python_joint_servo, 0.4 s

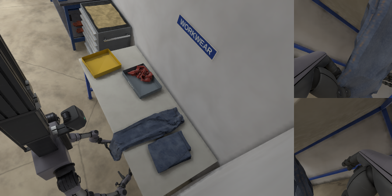R joints 4 18 57 117 -51 -49, 458 -208 573, 19 90 -41, 98 -12 18, 96, tips 15 -12 123, 26 105 124, 5 106 125, -16 106 121, -40 102 103. L joints 0 0 62 97 -44 -40, 427 33 550, 10 -93 -35, -100 -8 -6, 0, tips 15 -34 125, 21 -49 125, 5 -49 126, -11 -48 122, -36 -86 110. Torso joints 344. Base. Camera 183 -548 2415, 39 43 -81, 86 -48 16
right.servo_j([0.070, 0.312, 0.993, 2.035, -0.886, -0.854])
right.gripper.move(0.096)
right.move_thumb(0.015, -0.012, 0.123)
right.move_index(0.026, 0.105, 0.124)
right.move_middle(0.005, 0.106, 0.125)
right.move_ring(-0.016, 0.106, 0.121)
right.move_little(-0.040, 0.102, 0.103)
left.servo_j([0.008, -0.006, 1.083, 1.701, -0.775, -0.702])
left.gripper.move(0.000)
left.move_thumb(0.015, -0.034, 0.125)
left.move_index(0.021, -0.049, 0.125)
left.move_middle(0.005, -0.049, 0.126)
left.move_ring(-0.011, -0.048, 0.122)
left.move_little(-0.036, -0.086, 0.110)
torso.move(0.344)
base.move(0.000, 0.000, 0.000)

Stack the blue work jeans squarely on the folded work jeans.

right.servo_j([0.156, 0.280, 0.860, 1.959, -1.003, -0.805])
right.move_thumb(0.015, -0.013, 0.123)
right.move_index(0.026, 0.106, 0.125)
right.move_ring(-0.016, 0.106, 0.122)
left.servo_j([-0.104, -0.019, 1.248, 1.584, -0.767, -0.543])
left.move_thumb(0.020, -0.072, 0.105)
left.move_index(0.019, -0.028, 0.114)
left.move_middle(0.005, -0.037, 0.119)
